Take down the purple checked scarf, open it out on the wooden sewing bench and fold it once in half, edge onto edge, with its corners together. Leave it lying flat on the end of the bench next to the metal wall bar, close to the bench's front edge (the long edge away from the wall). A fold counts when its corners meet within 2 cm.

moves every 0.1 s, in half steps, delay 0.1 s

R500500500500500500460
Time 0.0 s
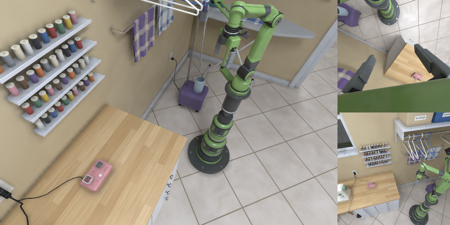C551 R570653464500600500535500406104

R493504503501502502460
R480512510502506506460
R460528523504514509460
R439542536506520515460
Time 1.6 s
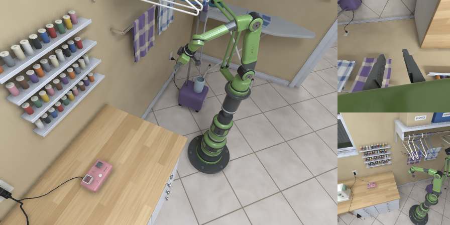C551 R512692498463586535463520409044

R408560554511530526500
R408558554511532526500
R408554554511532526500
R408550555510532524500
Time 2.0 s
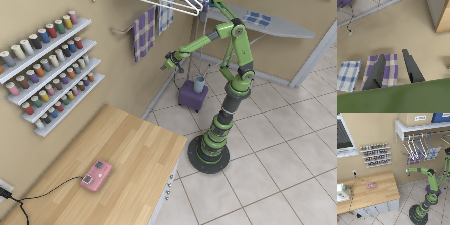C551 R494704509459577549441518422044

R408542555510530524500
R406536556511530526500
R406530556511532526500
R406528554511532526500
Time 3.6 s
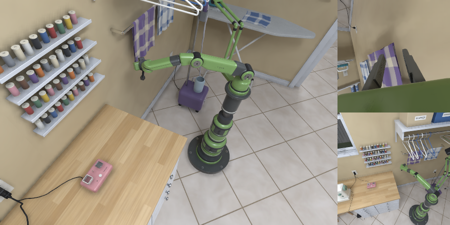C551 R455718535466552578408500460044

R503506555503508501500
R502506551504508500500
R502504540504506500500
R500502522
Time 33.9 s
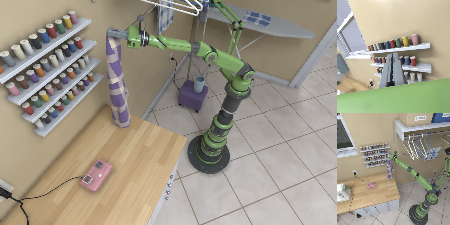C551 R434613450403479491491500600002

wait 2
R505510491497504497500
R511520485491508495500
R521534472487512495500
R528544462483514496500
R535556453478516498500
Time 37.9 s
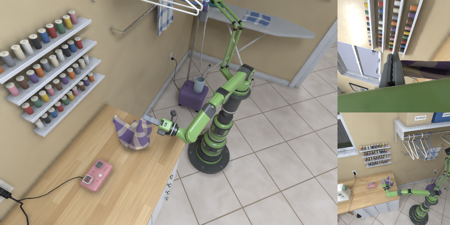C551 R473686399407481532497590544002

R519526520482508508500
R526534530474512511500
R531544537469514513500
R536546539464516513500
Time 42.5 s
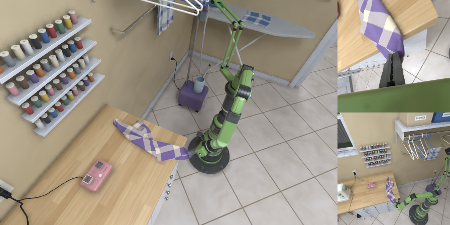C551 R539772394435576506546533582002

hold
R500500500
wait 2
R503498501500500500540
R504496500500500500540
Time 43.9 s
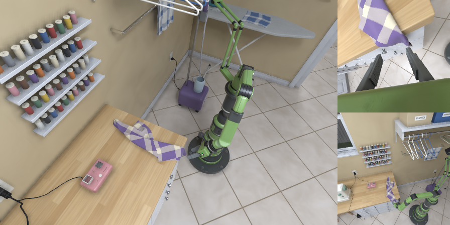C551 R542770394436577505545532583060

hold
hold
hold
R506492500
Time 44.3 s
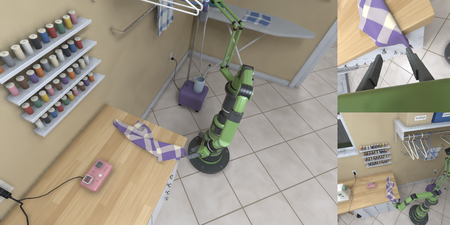C551 R542770394436577505545532583060

R508484499
R502470504
R488458514499498498500
R462448524497498497500
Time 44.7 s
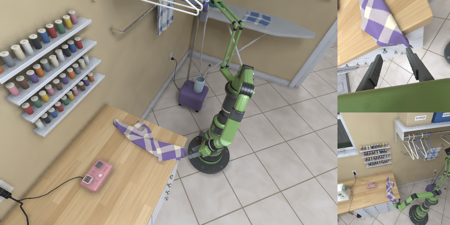C551 R542766394436577505545532583060

R438444534497498497500
R421440539497498497500
R414440542
R409444542499496498500
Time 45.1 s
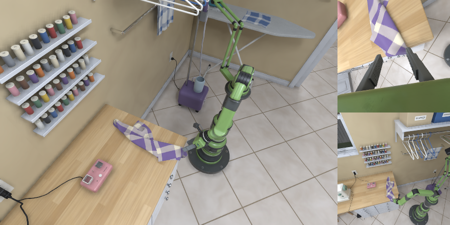C551 R529755401438578502544533583060

R406452544500494500500
R403466543504490500500
R400482541512486502500
R393496540517482504500
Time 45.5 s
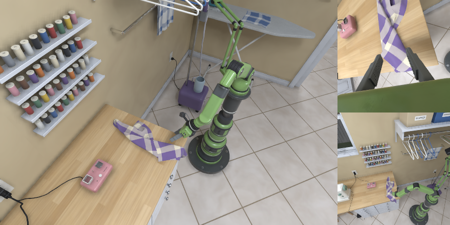C551 R510746410438579500540531586060

R391506541521478504500
R391510541521478504500
R391508541521478504500
R390508542521476504500
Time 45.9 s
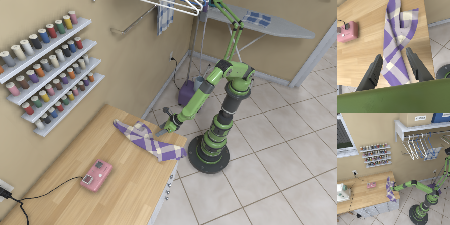C551 R488747418436577502526519595060

R391510539521476504500
R396510537521478504500
R407508532519480505500
R430506525514486503500
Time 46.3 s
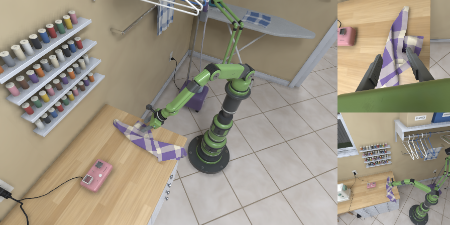C551 R467749426434575503511506599060

R455504517510490502500
R479502507
R492500501
hold
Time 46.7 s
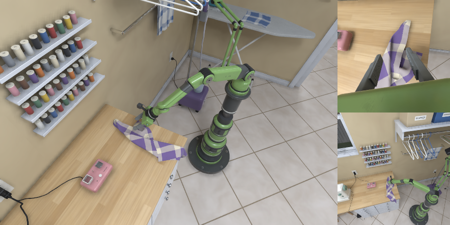C551 R458750429433574503504500600060

R500500500
hold
R502504504499500498464
R500508511500502496500
R502518525498508490500
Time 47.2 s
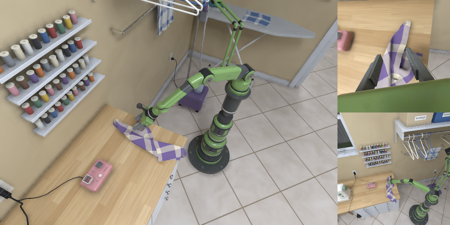C551 R458750430434575503505500600056

R502528540498512486500
R503538553496514480500
R504546561497516477500
R505546563496518476500
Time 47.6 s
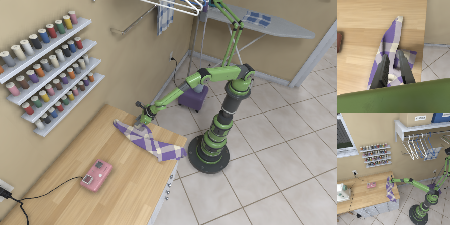C551 R459756438443582507513501599024

R505544559497516477500
R504534546497512482500
R503524533499510487500
R501512519500506494500
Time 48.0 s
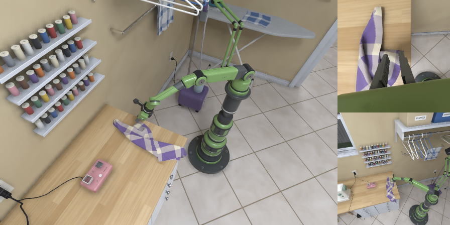C551 R460764449456589510523500597024

hold
hold
R500500500
hold
R500502500
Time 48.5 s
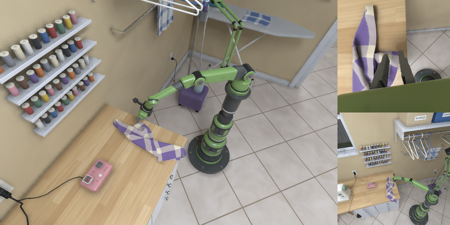C551 R460765451458590511525500597024

R500508500
R500516500
R500526500
R502534499
R502538499
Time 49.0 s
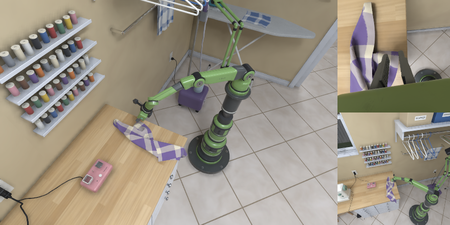C551 R460769451458590511525500597024

R501534497
R500524500
R500514500
R500506500
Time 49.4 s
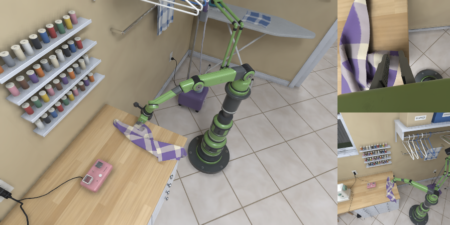C551 R460775450458590511525500597024

hold
hold
R502508499
hold
R503510501
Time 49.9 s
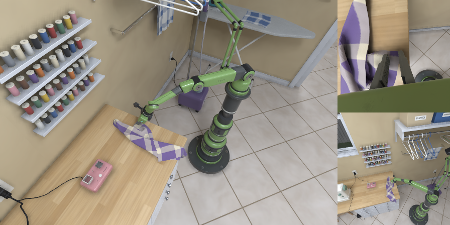C551 R460775450458590511525500597024

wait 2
R503510501501500497490
R501512502501500497490
R501512502501500497490
R503512503500500500490
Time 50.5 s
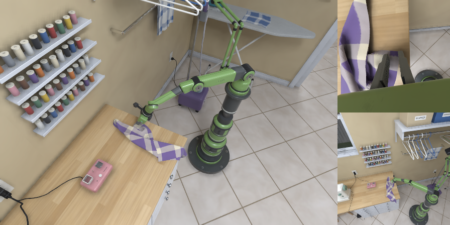C551 R459776450458590510525500597014

R503510503500500500493
R503508503
R503506503501502497495
hold
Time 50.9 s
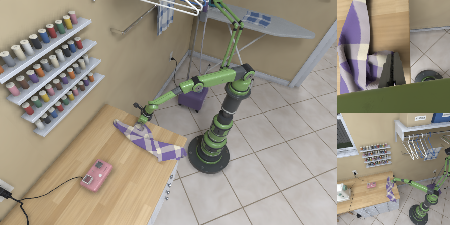C551 R460776450458590510525501597002

hold
hold
hold
hold
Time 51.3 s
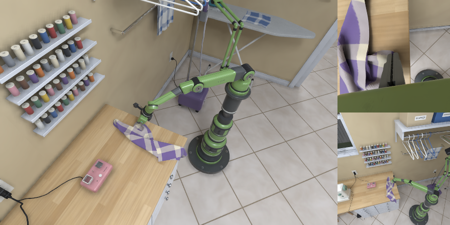C551 R460776450458590511525500597001

R501494493495500498500
R499480483488500496500
R497452467481500497500
R496432454480502498500
R494414444478502498500
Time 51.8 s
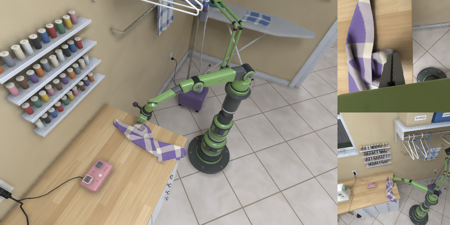C551 R459770446460592502526509596001

R494410440477502501500
R493406436475502502500
R495408435476504504500
R494408438479504507500
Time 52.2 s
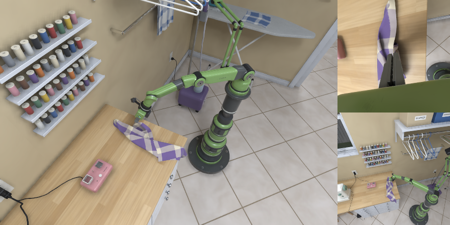C551 R458752433459591488527524593001

R493408436482506510500
R494410433482506514500
R495414426482506514500
R498418423480506515500
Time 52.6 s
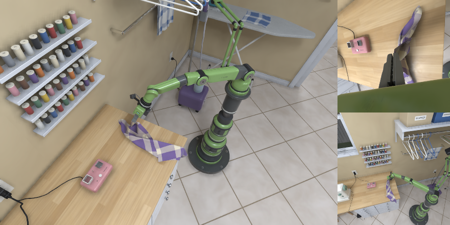C551 R457733420452585478528538588001

R500426418478506516500
R501426415475506517500
R503428412473506518500
R502424410471504519500
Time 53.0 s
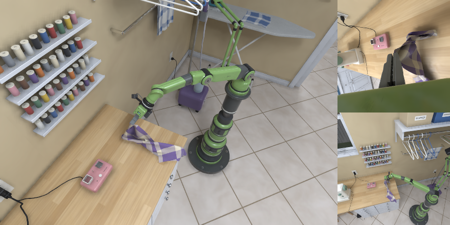C551 R457718403442575468527555579001

R502424410469504519500
R502424410467502520500
R503426414465502521500
R498436427467502520500
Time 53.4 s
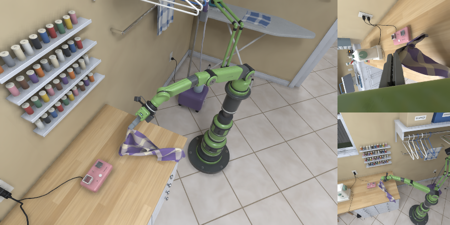C551 R458702385432558455520573565001

R493452447471502519500
R480486484484502513500
R468516522497504508500
R457542557508506503500
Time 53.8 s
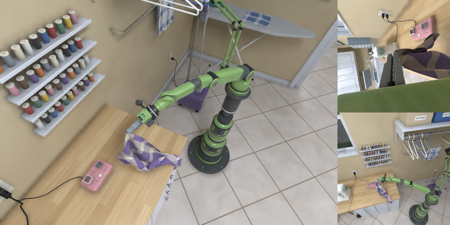C551 R456696378426543449513584552001

R454556571512506502500
R451564581513508501500
R453564580513508501500
R459568580514506498500
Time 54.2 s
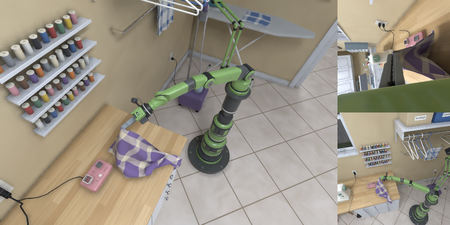C551 R446707392423545456514580558001

R467570577516506496500
R487578568519504488500
R509586559521500478500
R526592552525498472500
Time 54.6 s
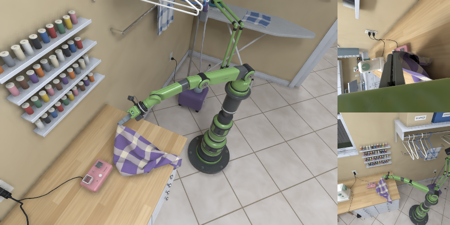C551 R442722406424555464520572566001

R538598549526496468500
R542598548524496468500
R544598549524494468500
R543596547523494471500
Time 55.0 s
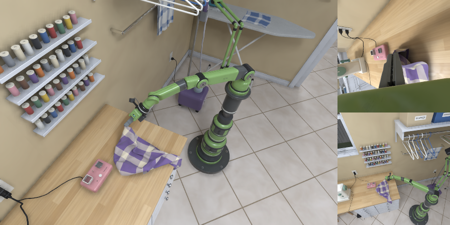C551 R449741417439575473532554578001

R542594548520494474500
R542596548517494478500
R538594549516494482500
R524580553512492488500
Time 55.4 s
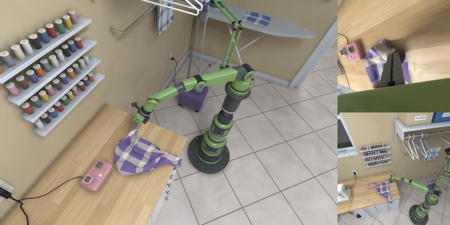C551 R457761426454587481536537586001

R507564558511492495500
R479540565508492503500
R459522569509492511500
R445510575508494518500
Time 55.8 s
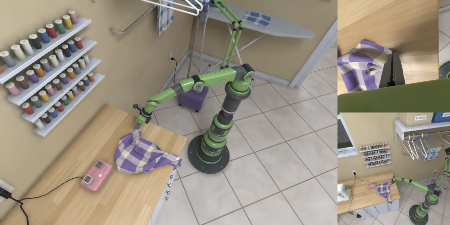C551 R457772438457589485531531590001

R440504575508494525500
R436502576508494529500
R436502576508494534500
R439500573508494536500
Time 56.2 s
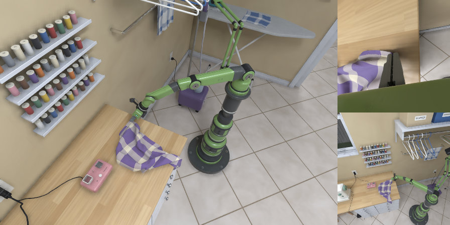C551 R444773454442581487522530593001

R445502566508496534500
R458500550507498527500
R473500533504498520500
R486498514503500512500
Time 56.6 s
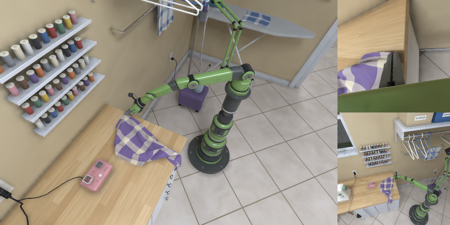C551 R435774465427567489513529595001

hold
hold
R500500500
hold
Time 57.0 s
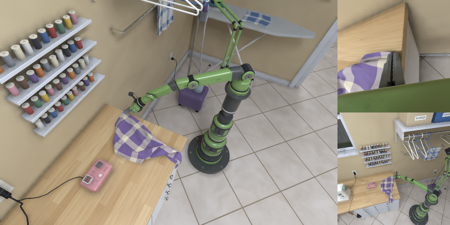C551 R434774467425565490512529595001

hold
hold
hold
hold
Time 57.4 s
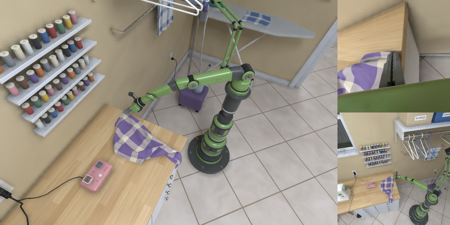C551 R434774467425565490512529595001

hold
hold
R502498499500498500530
R504496500
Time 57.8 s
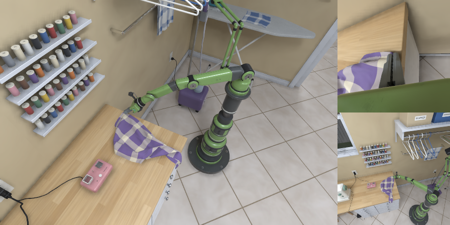C551 R434774467425565490512529595001

R505494502
R507496501
R504496500
hold
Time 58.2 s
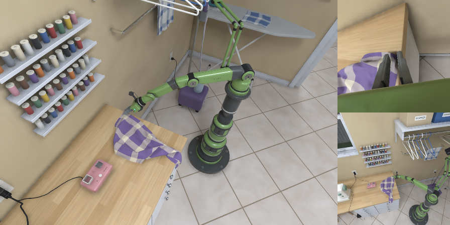C551 R435772467425565489511529595031

hold
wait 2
R505490496500500496540
R511478491502500488540
R521458478503500481540
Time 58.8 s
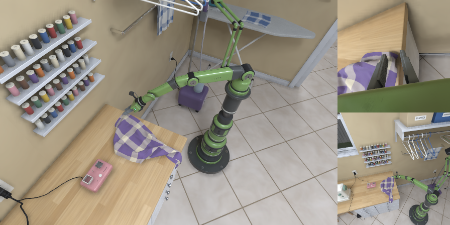C551 R435771467426566489512529595033

R529450466504498479540
R537452448507494480540
R544466430510492483540
R548480413515492489500
